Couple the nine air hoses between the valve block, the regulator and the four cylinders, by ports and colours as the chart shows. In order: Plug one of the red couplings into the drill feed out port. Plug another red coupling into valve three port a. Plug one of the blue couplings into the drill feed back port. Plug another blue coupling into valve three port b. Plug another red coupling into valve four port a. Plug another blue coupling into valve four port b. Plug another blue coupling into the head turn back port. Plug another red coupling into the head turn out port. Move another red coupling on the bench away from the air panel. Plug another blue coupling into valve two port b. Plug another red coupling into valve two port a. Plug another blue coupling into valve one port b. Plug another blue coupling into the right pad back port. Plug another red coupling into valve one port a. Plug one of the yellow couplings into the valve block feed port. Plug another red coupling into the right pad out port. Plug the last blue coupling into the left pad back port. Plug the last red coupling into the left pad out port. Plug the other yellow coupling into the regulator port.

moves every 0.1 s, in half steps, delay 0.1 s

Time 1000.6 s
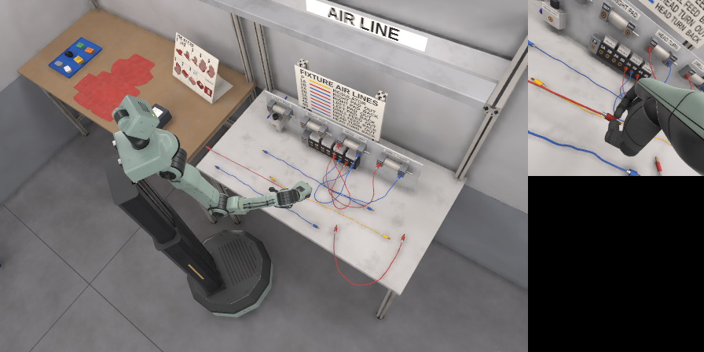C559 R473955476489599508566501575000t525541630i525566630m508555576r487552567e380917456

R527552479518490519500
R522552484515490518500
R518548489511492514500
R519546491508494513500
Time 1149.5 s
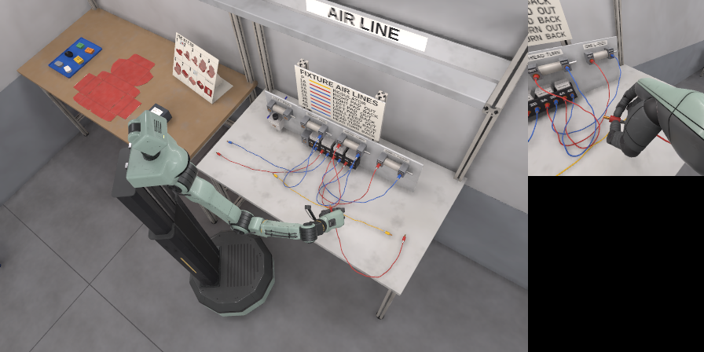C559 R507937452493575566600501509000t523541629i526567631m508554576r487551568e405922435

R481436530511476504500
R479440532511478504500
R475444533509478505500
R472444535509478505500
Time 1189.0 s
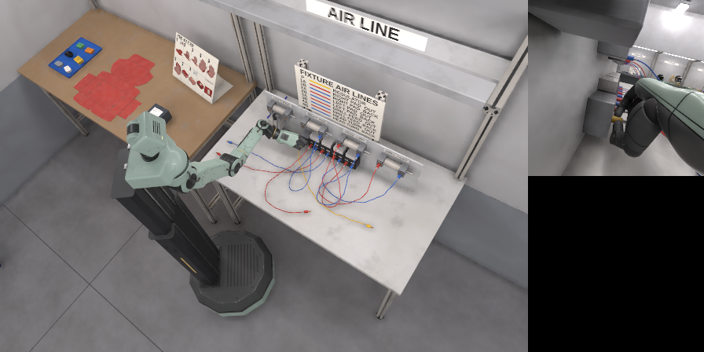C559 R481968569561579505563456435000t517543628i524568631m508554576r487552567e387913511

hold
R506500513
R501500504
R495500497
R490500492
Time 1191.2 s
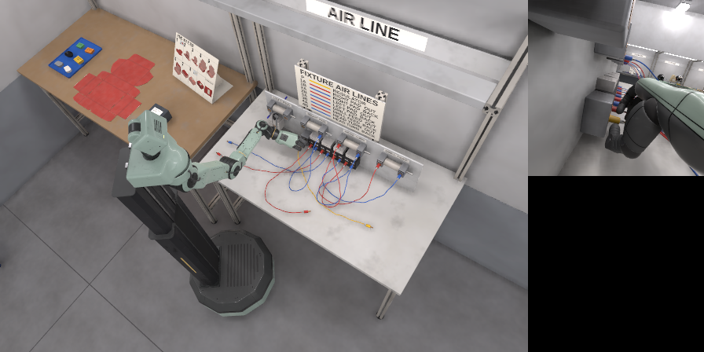C559 R479967567561579506563456436012t522534629i523579630m508552588r487548578e383918505

R460468468504508501500
R454460459507512503500
R455454451507514505500
R458452446507514505500
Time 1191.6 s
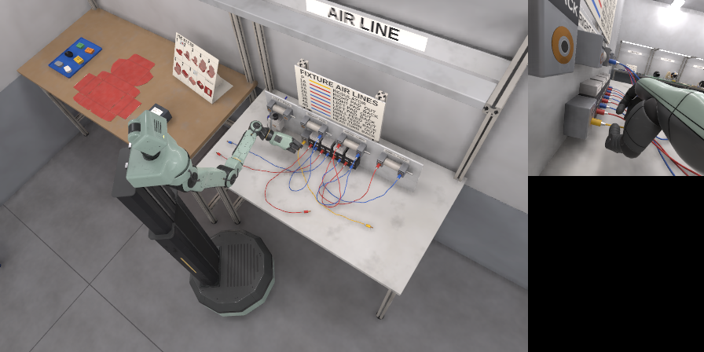C559 R470959560560580505559460430012t522534629i523579630m508552589r487549580e377924496

R464452441507514503500
R465452437507514503500
R464454435505514503500
R468458432505514503500
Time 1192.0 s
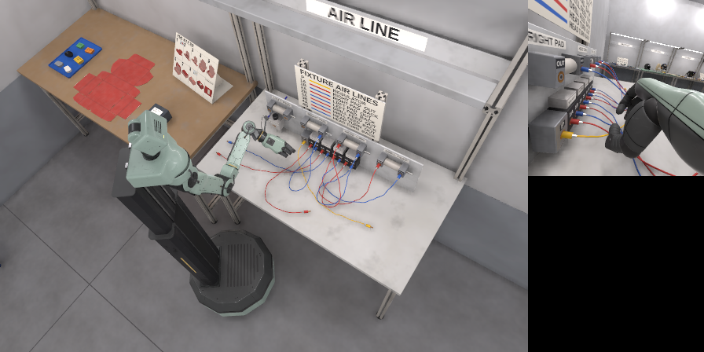C559 R461949547558581505554466422012t522534629i523579630m508552589r487549580e372929487

R472466430507516505500
R479478423509518505500
R488492417509518505500
R500500415507518505500
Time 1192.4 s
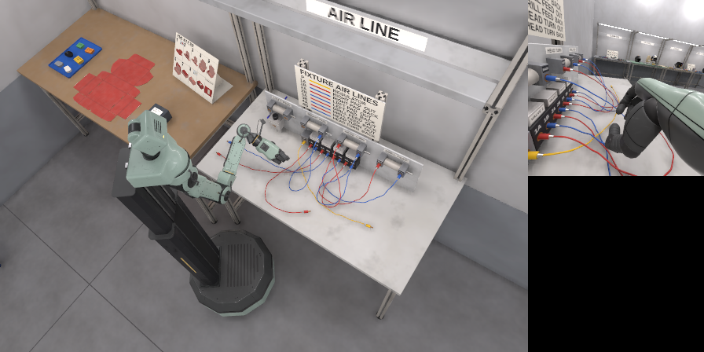C559 R455942530556583504545473415012t522534629i523579630m508552589r487549580e369932478

R514502414505516505500
R525506419505514505500
R529506420507514503500
R531508420507514503500
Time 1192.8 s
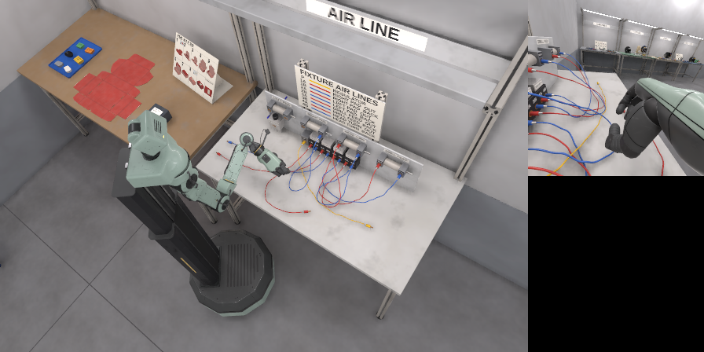C559 R458943512552585503537480409012t522534629i523579630m508552589r487549580e368934469

R533508421505512503500
R535512423505512503500
R535516423507514503500
R534522425509516503500
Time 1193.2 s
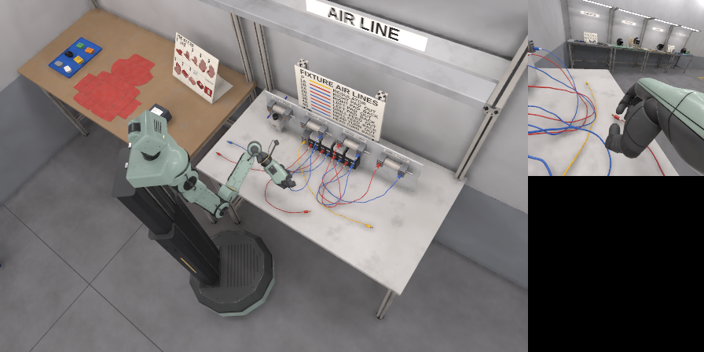C559 R465946494550587502529486405012t522534629i523579630m508552589r487549580e368935464

R530532428509518505500
R526548437507518505500
R523560447507516503500
R520570454507514503500
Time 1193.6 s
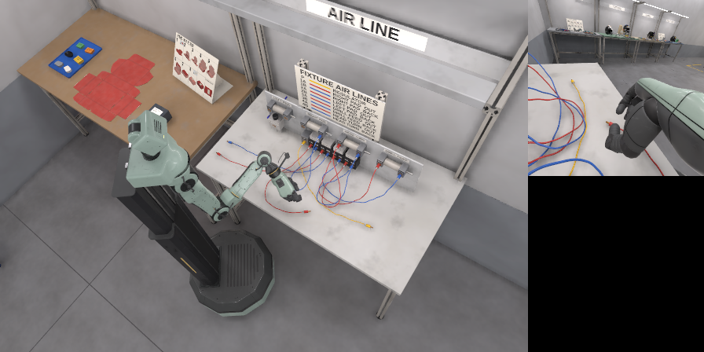C559 R472955479547588502517494402012t522534629i523579630m508552589r487549580e368935461

R520574460507512503500
R517568467505510503500
R512558476505510503500
R509546482504508501500
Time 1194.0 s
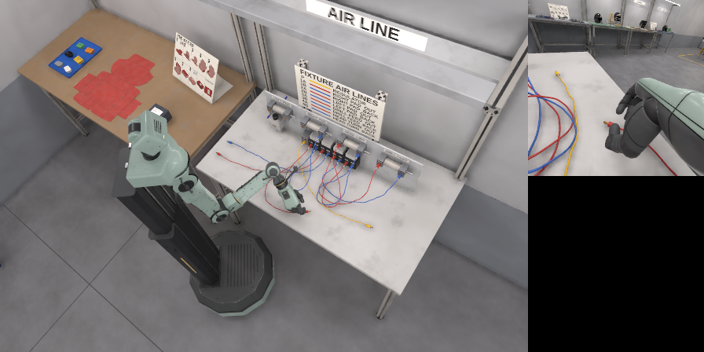C559 R475970471545589502508499400012t522534629i523579630m508552589r487549580e369935459

R506532489
R501516496500502500500
R500504498
R500500500
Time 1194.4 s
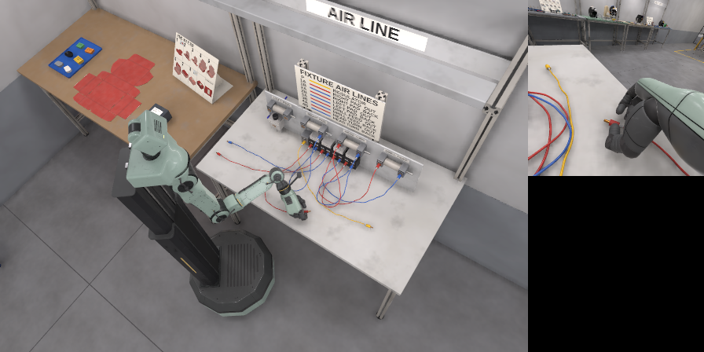C559 R476976468545589502505500400012t522534629i523579630m508552589r487549580e369935459

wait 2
R500502500
R500506500
R500510498
R500512498
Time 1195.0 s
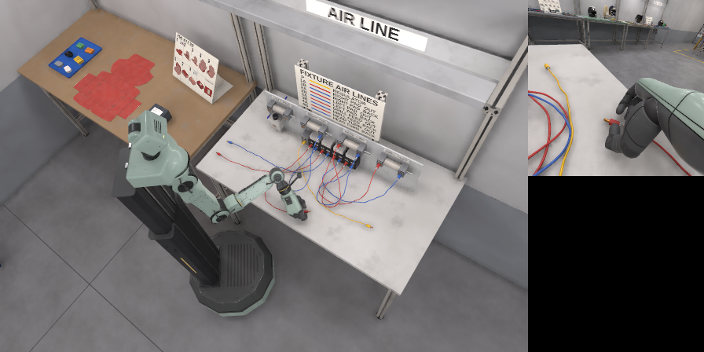C559 R476977468545589502505500400012t522534629i523579630m508552589r487549580e369935459

R500512498
R500510500
R498510500
R498508500
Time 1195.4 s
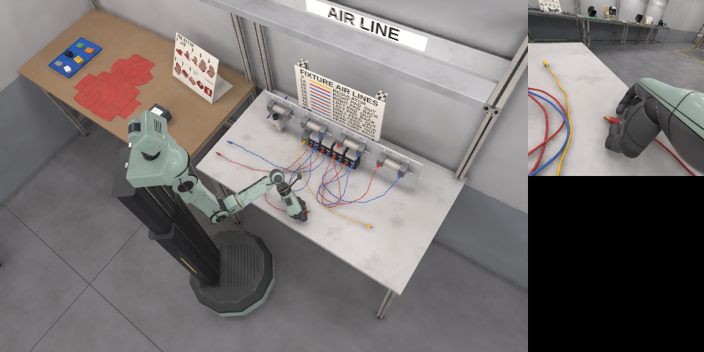C559 R476979468545589502505500400012t522534629i523579630m508552589r487549580e369936459

hold
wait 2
R500502500
R500504500
R500504500
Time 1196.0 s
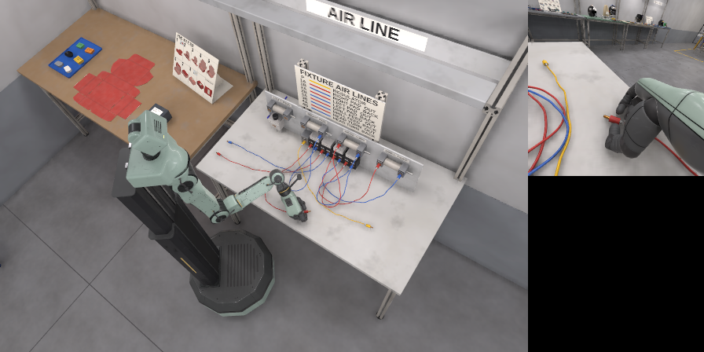C559 R476980468545589502505500400012t522535629i523579630m508552589r487549580e368936459

R500504500
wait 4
Rt500499500
hold
hold
hold
Rt500502501i500497501
Rt500504501i501495501
hold
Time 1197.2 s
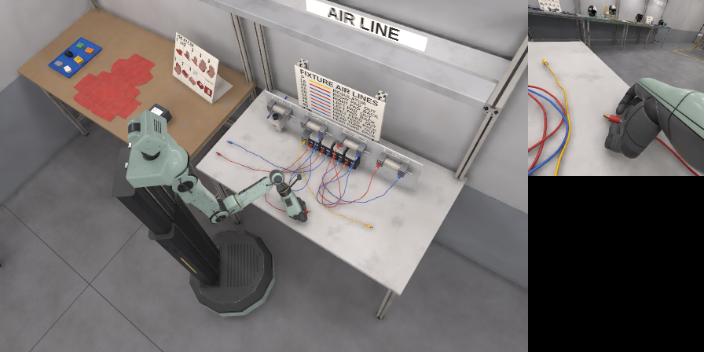C559 R476980468545589503505500400009t523536629i524576631m508552589r487549580e368936459

Rt500503500i501495500
Ri500494500
Rt499502500
Rt499502500i500495500
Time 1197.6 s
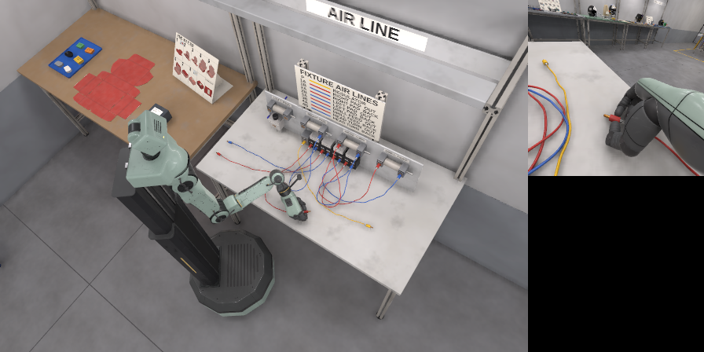C559 R476980468545589502505500400003t523539629i524570631m508552589r487549580e368936459

Rt499499500i500499499
Rt500500499i501498498m500500499r500500499
Rt500502499i501497498m500500496r500500496
hold
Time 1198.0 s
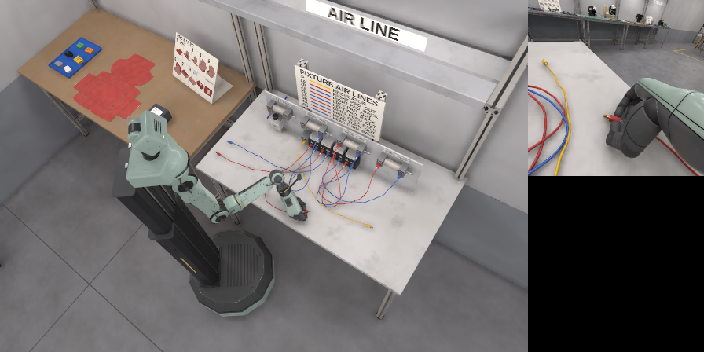C559 R476981468545589502505500400002t523539628i525568630m508552588r487549578e368936459

Rt500503499i500496499m500500496r500500496
Rm500500496r500500497
Rm500500496r500500497
Rm500500496r500501497
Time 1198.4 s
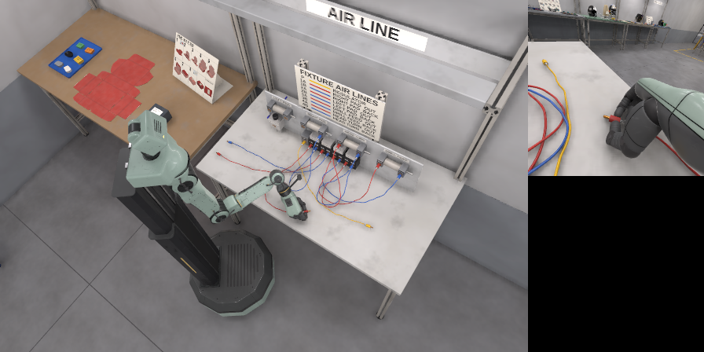C559 R476981468545589502505500400001t523539628i525567630m508552582r487549573e368936459

Rm500500496r500501497
hold
R500498500t500506498i501494497m500501499r500501498
R500494500t501510496i502490495
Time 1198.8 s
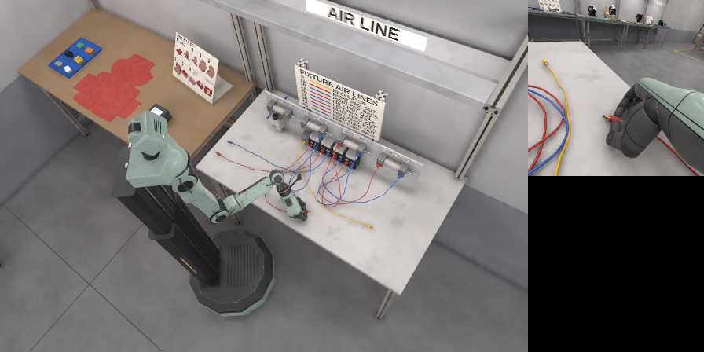C559 R476980468545589502505500400001t523540628i525567630m508553578r487550570e368936459

R502490500i502491495m500501499r500501498
R502486500t501506498i501495498m500501498r500501498
R500484498t501505499i501496499
R500484498m500500498
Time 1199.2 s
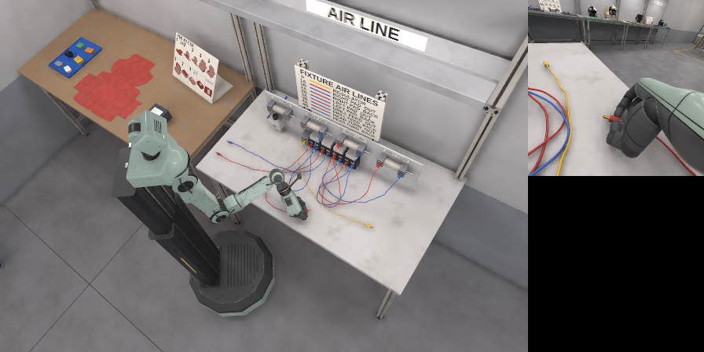C559 R476978468545589502505500400001t522540628i525567631m508554577r487551568e369936459

R500486500
R500486502i500495497
R500488500
hold
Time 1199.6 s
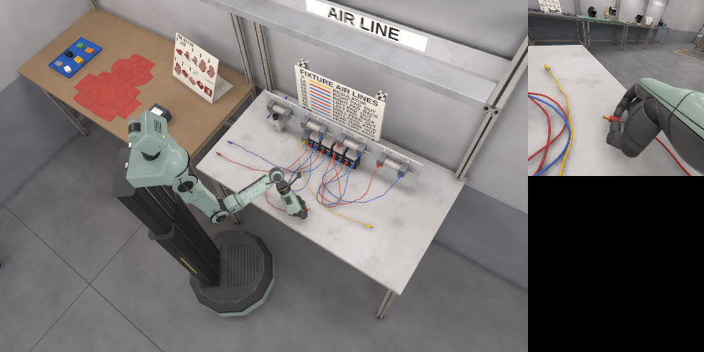C559 R476975468545589502505500400001t523540629i525567631m508554576r487551568e369935459

R500498500
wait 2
R498490502500498500500
R495478507500496498500
R492466512501494496500
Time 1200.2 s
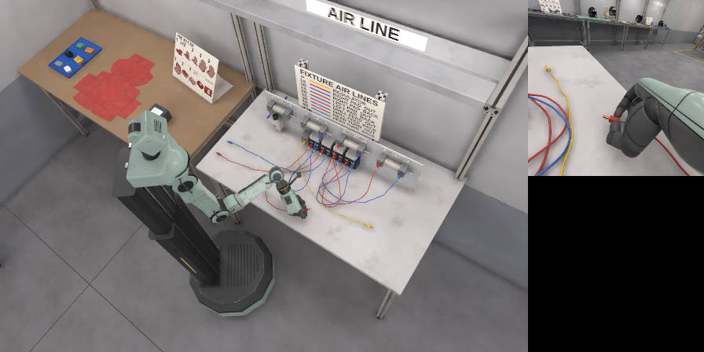C559 R476973469545589503506500400001t523540629i525567631m508554576r487551568e368936459

R491456516501492496500
R487448520501490494500
R486444527501488494500t501505497
R485444531501486494500t501507497i501494497
